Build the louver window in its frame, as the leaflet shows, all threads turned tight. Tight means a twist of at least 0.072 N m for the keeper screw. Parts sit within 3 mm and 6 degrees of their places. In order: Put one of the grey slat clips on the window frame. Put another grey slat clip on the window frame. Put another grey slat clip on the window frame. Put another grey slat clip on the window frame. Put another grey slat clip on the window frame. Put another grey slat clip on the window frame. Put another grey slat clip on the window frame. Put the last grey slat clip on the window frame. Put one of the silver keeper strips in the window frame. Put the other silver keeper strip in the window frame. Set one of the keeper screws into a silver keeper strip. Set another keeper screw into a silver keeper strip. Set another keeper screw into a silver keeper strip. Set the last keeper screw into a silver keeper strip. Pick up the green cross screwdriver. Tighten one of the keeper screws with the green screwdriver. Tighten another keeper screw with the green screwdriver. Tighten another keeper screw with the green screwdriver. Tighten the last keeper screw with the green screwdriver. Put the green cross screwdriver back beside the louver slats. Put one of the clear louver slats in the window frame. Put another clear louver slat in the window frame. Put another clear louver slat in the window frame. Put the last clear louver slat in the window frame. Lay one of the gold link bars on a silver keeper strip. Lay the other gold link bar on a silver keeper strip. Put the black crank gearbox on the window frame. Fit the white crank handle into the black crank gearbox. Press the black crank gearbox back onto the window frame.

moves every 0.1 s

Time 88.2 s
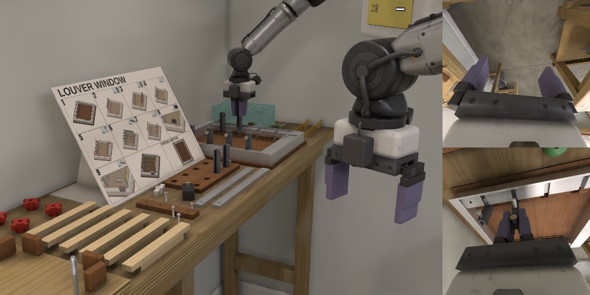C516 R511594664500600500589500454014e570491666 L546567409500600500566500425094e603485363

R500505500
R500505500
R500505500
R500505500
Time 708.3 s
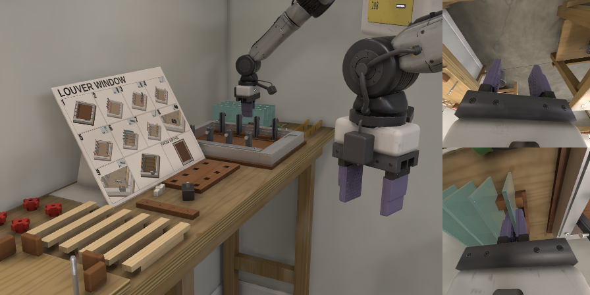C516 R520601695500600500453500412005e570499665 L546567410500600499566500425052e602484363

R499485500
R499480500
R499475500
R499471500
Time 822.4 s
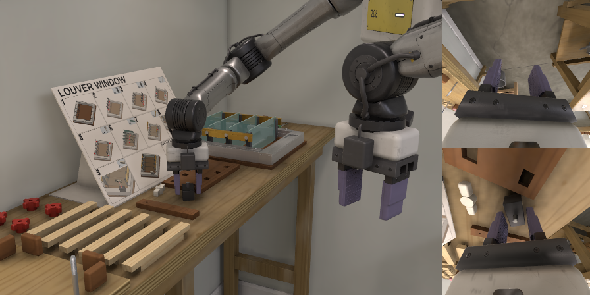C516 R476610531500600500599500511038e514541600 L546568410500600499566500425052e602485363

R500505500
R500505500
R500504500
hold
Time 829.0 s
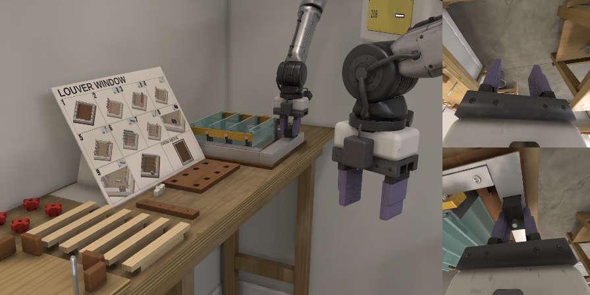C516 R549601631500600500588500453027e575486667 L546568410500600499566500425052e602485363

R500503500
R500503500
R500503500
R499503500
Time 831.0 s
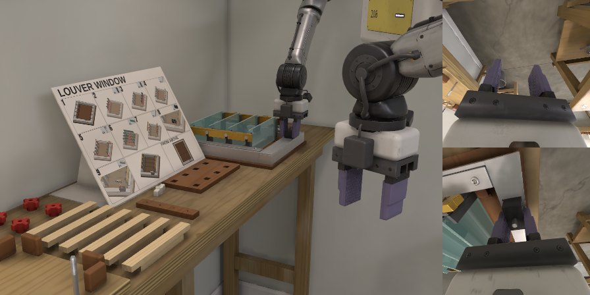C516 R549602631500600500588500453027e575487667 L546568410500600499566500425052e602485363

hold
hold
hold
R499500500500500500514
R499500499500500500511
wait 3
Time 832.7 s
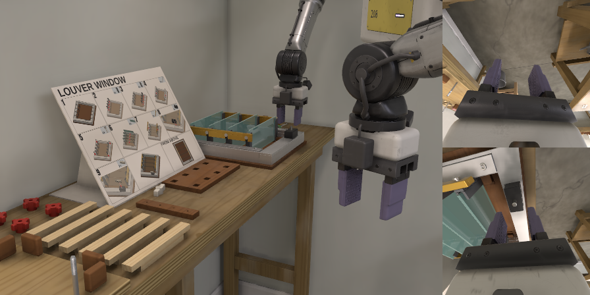C516 R547591628500600500588500453041e577479667 L546568410500600499566500425052e602485363

R480489465
R476496460500500500491
R474499457
R473500456500500500491
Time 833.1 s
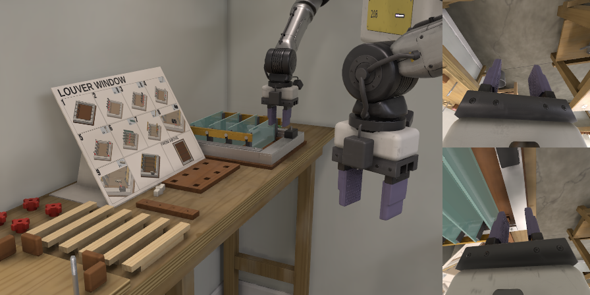C516 R537589611500600500588500453031e572491666 L546568410500600499566499425052e602486363

R473500456
R473500456
R472500456
R471500457500499500497
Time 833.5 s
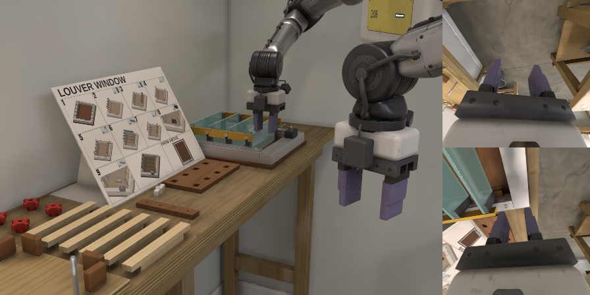C516 R525589592500600500588500453028e561510661 L546568410500600499566499425052e602486363

R469501459500498500507e466537476
R466502462500498500500
R463502465500497501500
R461503467500497500500
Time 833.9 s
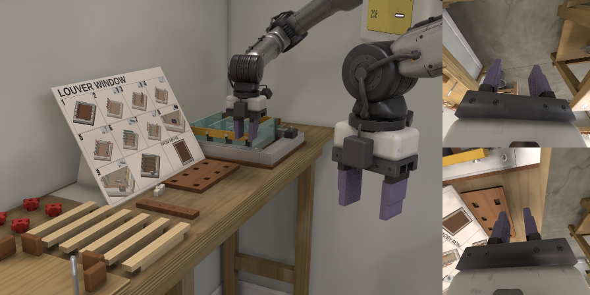C516 R511590576500600500590500457028e546525650 L546568410500600499566499425052e602486363

R459503469500497500500
R459503470499496500500
R460503471500495501500
R460503471500496501500
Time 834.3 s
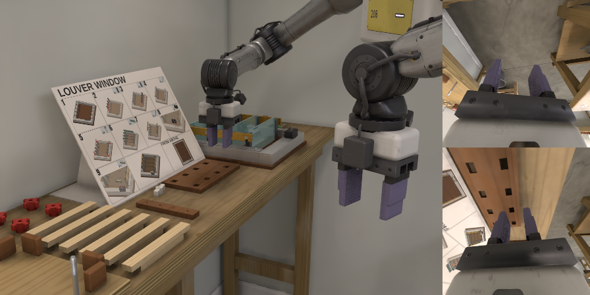C516 R493591563500600500593500462028e533533636 L546568410500600499566499425052e602486363

R460502470500496500500
R460502470500496500500
R462502472500496501500
R465502475500497501500
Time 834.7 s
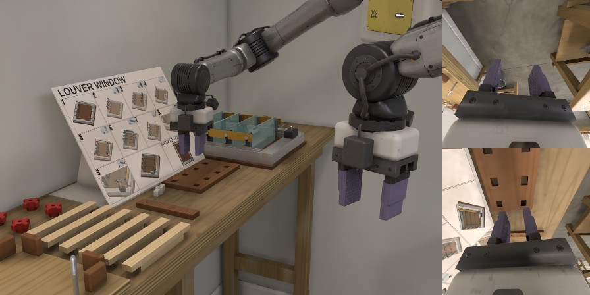C516 R476592551501600500595500468028e522536621 L546568410500600499566499425052e602486363

R468503478500497501500
R470504480500497500500
R474509483500498500500
R478513487500498501500e489500478
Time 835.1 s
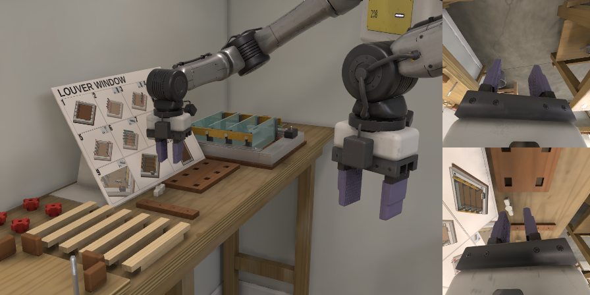C516 R465594543501600500596499471028e514537608 L546568410500600499566499425052e602486363

R484518492
R489519497
R493518498
R495514499
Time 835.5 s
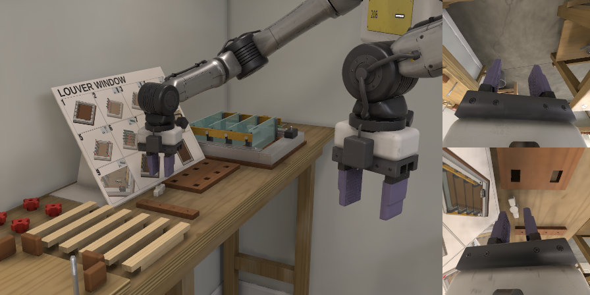C516 R460603541500600500596500472028e512538601 L546568410500600499566499425052e602486363

R496510499
R497507500
hold
R499501499
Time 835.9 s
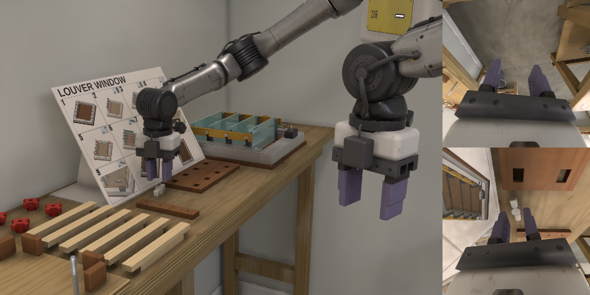C516 R459605541500600500596500472028e513539599 L546568410500600499566500425052e602486363

hold
R500500500
hold
R500502500
R500505499500499500500
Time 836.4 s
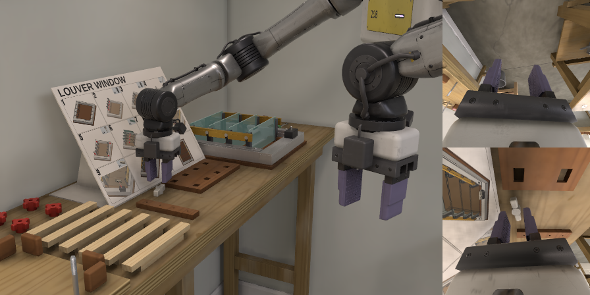C516 R459606541500600500596500472028e513539599 L546568410500600499566500425052e602485363

R500506499
R500506500500499500500
R499506500
R500506500
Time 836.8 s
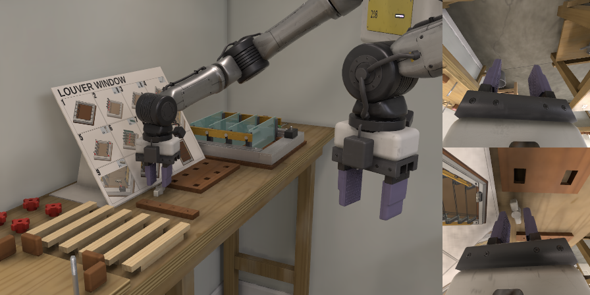C516 R458608540500600500596500473028e513540598 L546568410500600499566500425052e602485363

R500506500
R500506500
R500506500
R500506500
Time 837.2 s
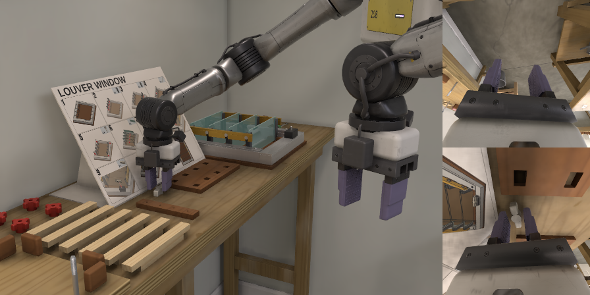C516 R458611540500600500596500473028e513541597 L546568410500600499566500425052e602485363

R500505500
R500504500
R500503500
hold
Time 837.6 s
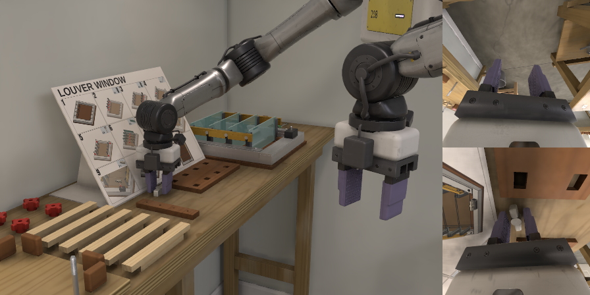C516 R459613540500600500596500473028e513542596 L546568410500600499566500425052e602486363

hold
hold
R499500500500500500472
hold
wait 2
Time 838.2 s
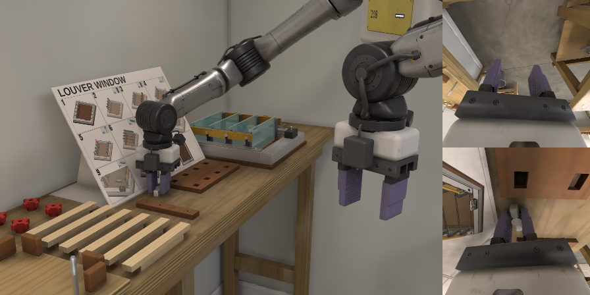C516 R458613540500600500596500473021e513542596 L546568410500600499566500425052e602485363

hold
hold
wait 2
R501496500
R501492500
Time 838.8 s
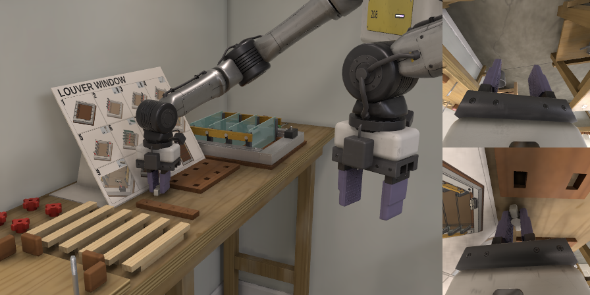C516 R459612540500600500596500473017e513542596 L546568410500600499566500425052e602485363

R501488501
R502485501
R505481502
R509479503
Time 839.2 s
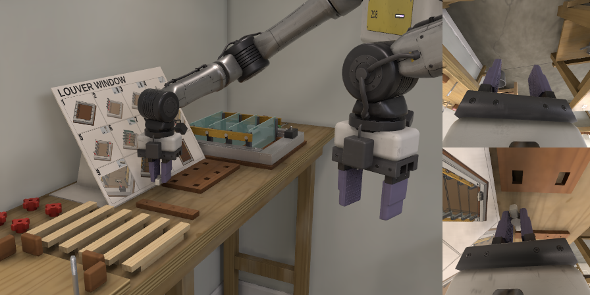C516 R460604541500600500596500473017e513540600 L546568410500600499566500425052e602485363

R513477504500501499500
R517476505500502499500
R521475508500502500500
R526477513500503500500e508491529
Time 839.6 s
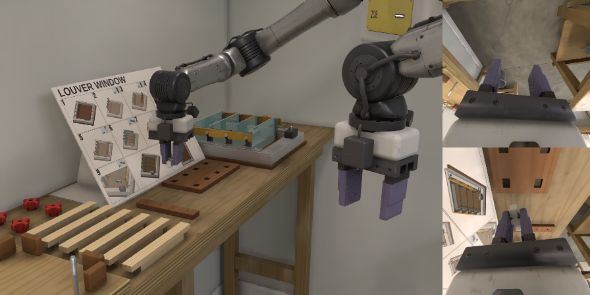C516 R468594544500600500596501471017e515537608 L546568410500600499566500425052e602485363

R532483519500503499500
R536489524500504499500
R539495526500504499500
R539497526500504500500
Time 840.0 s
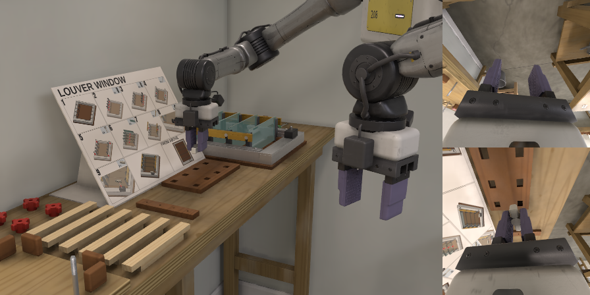C516 R483590554500600500594500465017e522535623 L546568410500600499566500425052e602485363

R539497526500504500500
R539497526500504499500
R540497527500504499500
R540497527500504499500
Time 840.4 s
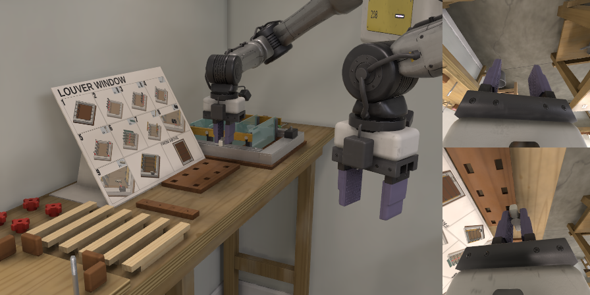C516 R500588565500600500591500460017e533532637 L546568410500600499566500425052e602485363

R539496527500504500500
R537496528500504500500
R536497531500503499500
R535498533500502499500
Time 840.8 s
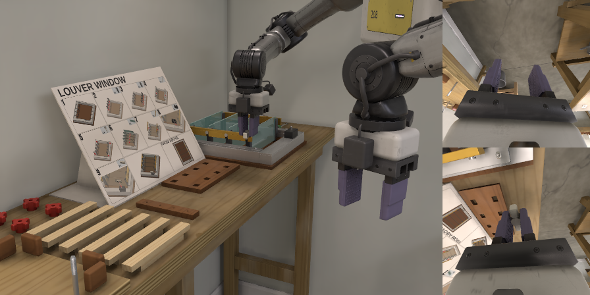C516 R516586578500600500589500455017e546525650 L546568410500600499566500425052e602485363

R532499536500502500500
R529499538500502500500
R527500539
R525500540
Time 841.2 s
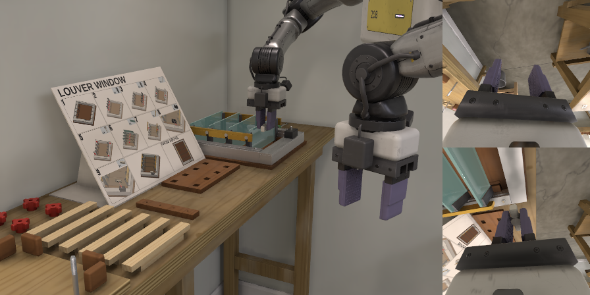C516 R528586594500600500588500453017e560510661 L546568410500600499566500425052e602485363

R524500540
R522499541
R521500540
R520501538
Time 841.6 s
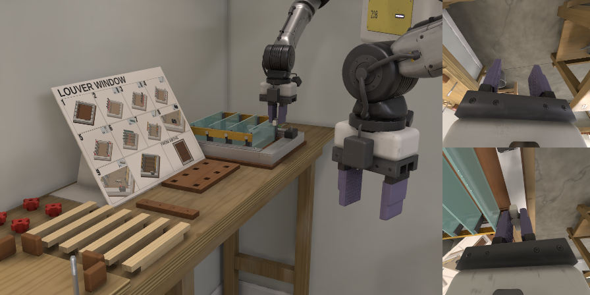C516 R538586611500600500588500453017e571492666 L546568410500600499566500425052e602485363

R518500534
R517499531
R517499529
R516499526
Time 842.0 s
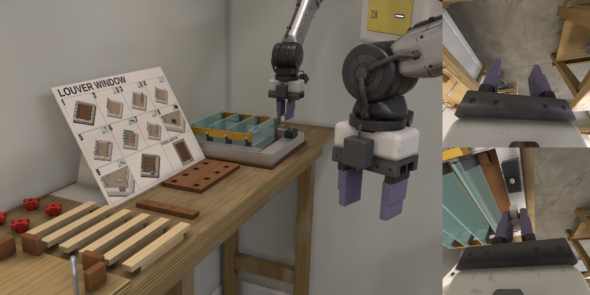C516 R544586623500600500588500453017e577479667 L546568410500600499566500425052e602485363

R514500524
R512502522
R510507517
R507511511
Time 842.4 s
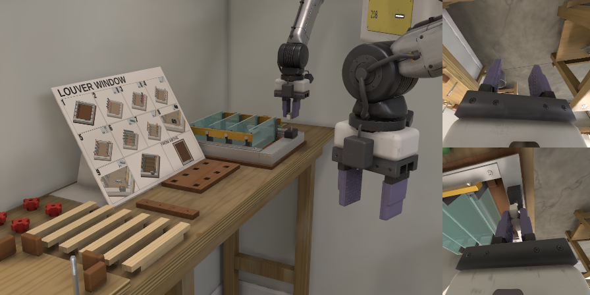C516 R550588633500600500588500453017e579473666 L546568410500600499566500425052e602485363

R504512506
R502512502
R501510500
R500507499
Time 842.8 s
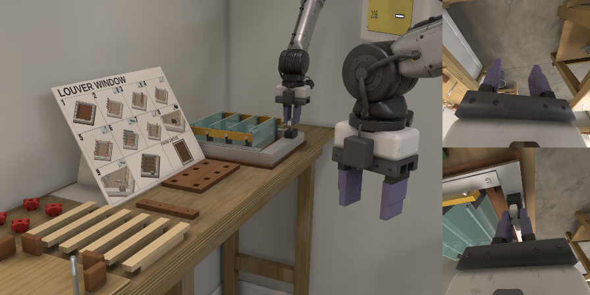C516 R551593634500600500588500453017e578476667 L546568410500600499566500425052e602486363

hold
hold
hold
R499500500
R498500501
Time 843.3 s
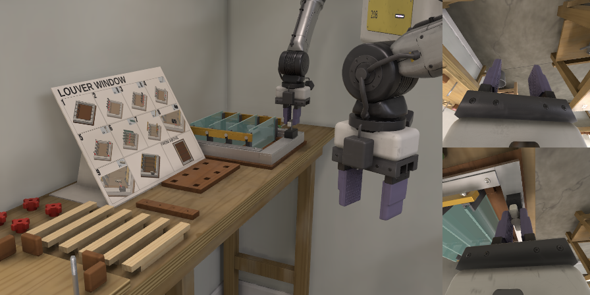C516 R550593634500600500588500453017e577477667 L546568410500600499566500425052e602486363

R498501501
R499502500
R500503500
R500503500
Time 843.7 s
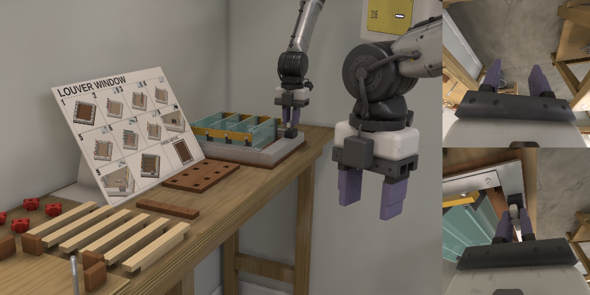C516 R550594634500600500588500453017e577478667 L546568410500600499566500425052e602486363

R500503500
R500504500
R500500500
hold
hold
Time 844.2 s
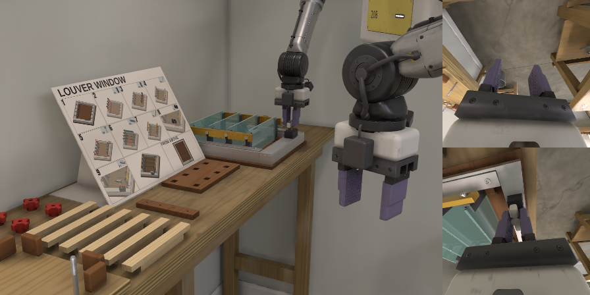C516 R550594634500600500588500453017e577478667 L546568410500600499566500425052e602486363

hold
hold
hold
hold
R500499500
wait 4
R501500499
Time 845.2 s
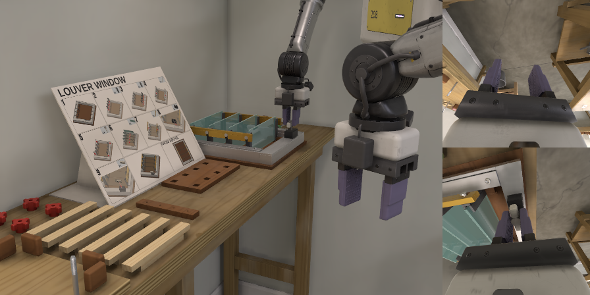C516 R550594634500600500588500453017e577478667 L546568410500600499566500425052e602485363

hold
hold
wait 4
R499501501
R499503500
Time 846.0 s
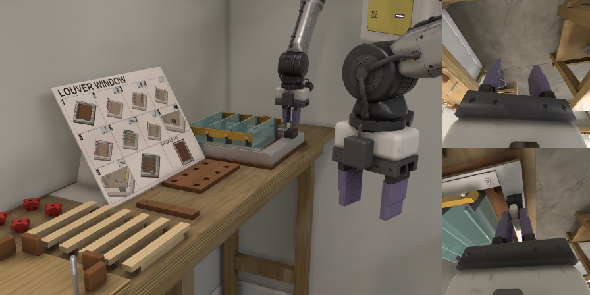C516 R550594634500600500588500453017e577478667 L546568410500600499566500425052e602486363

R500504500
R500504500
R500504500
R500504499
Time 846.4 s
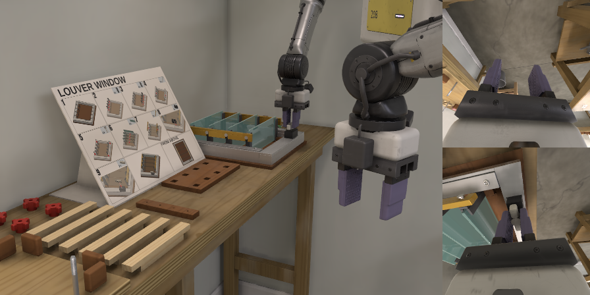C516 R550596634500600500588500453017e577479667 L546568410500600499566500425052e602486363

R500504499
R500503500
R500504500
R500504500
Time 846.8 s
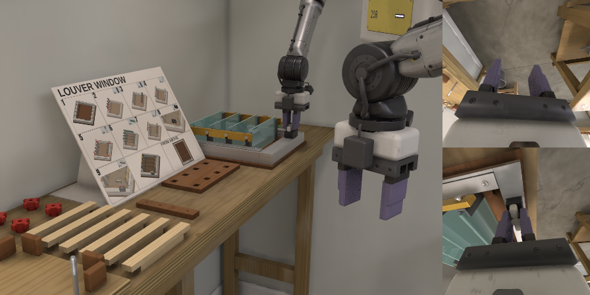C516 R550597634500600500588500453017e576481667 L546568410500600499566500425052e602485363

R500500500
hold
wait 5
R500499500
R500498499
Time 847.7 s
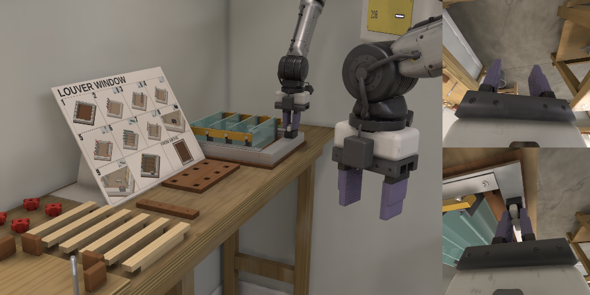C516 R550597634500600500588500453017e576481667 L546568410500600499566500425052e602486363

R500497499
R500500500
hold
hold
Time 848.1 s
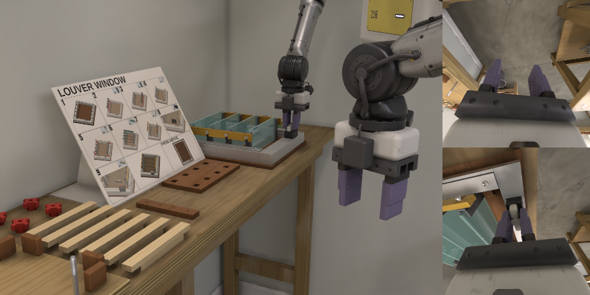C516 R550597634500600500588500453017e576481667 L546568410500600499566500425052e602485363

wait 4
R499501500
hold
R499502499
hold
R500503499
hold
R500500499
hold
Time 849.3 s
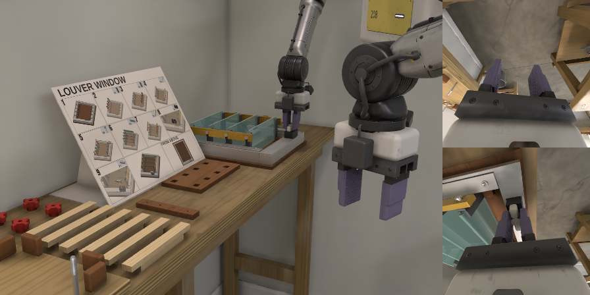C516 R550597634500600500588500453017e576481667 L546568410500600499566500425052e602486363

hold
hold
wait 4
R499500500
hold
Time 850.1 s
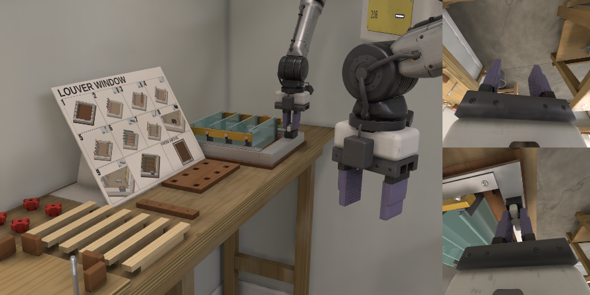C516 R550597634500600500588500453017e576481667 L546568410500600499566500425052e602485363

R500499500
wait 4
R499499500
hold
R500499500
R500499500
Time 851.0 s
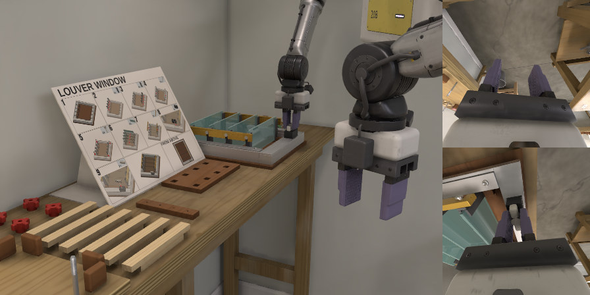C516 R550596634500600500588500453017e576480667 L546568410500600499566500425052e602486363

hold
R500499500
hold
R500499500
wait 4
R500501500
R500502500
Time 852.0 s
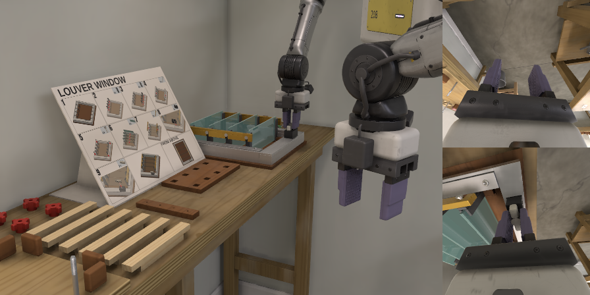C516 R550596634500600500588500453017e576480667 L546568410500600499566500425052e602486363

R500502500
R500502500
hold
R500502500
R500504500
hold
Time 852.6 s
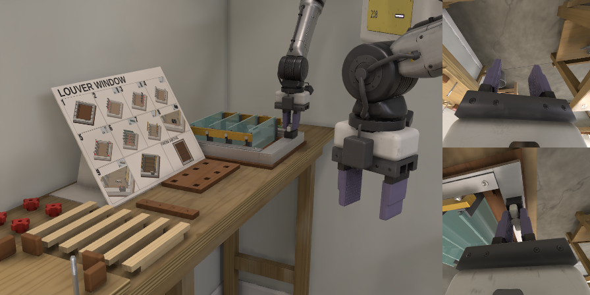C516 R550597634500600500588500453017e576481667 L546568410500600499566500425052e602485363

R500500500
hold
hold
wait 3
R500499500
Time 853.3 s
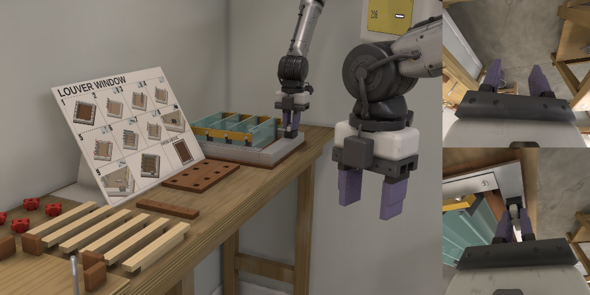C516 R550597634500600500588500453017e576481667 L546568410500600499566500425052e602486363

R500498500
R500496500
R500495500
R500495500
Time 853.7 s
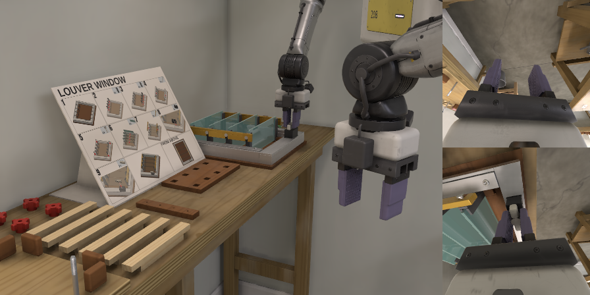C516 R550595634500600500588500453017e577479667 L546568410500600499566500425052e602485363

R500496500
R500497500
hold
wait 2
R500501500
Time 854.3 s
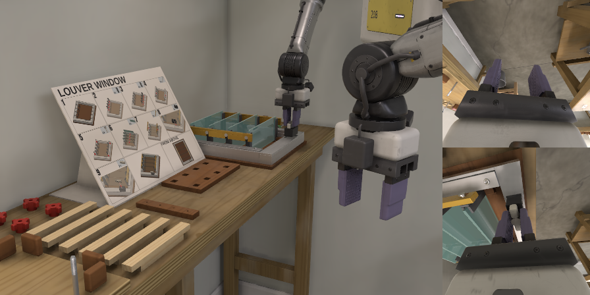C516 R550594634500600500588500453017e577478667 L546568410500600499566500425052e602485363

R500502500
R500503500
R500503500
R500504500
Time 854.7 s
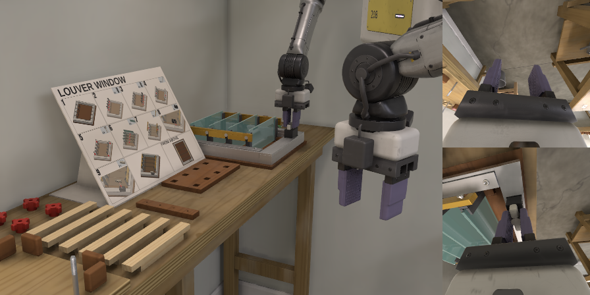C516 R550596634500600500588500453017e576479667 L546568410500600499566500425052e602486363

R500504500
R500504500
R500504500
R500505500
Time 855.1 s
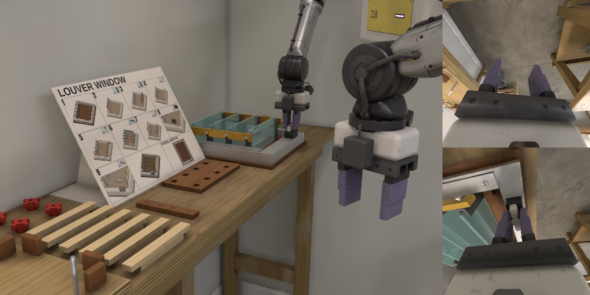C516 R550597634500600500588500453017e576481667 L546568410500600499566500425052e602485363

R500506500
R500500500
hold
hold
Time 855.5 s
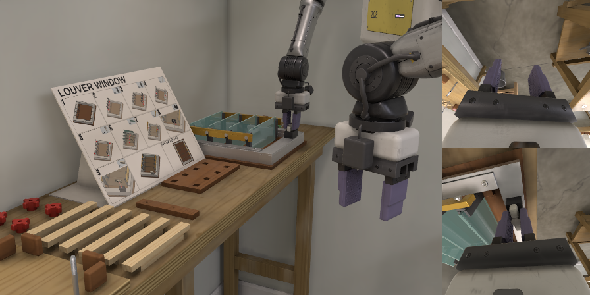C516 R550597634500600500588500453017e576481667 L546568410500600499566500425052e602486363

hold
hold
hold
R500500500500500500520
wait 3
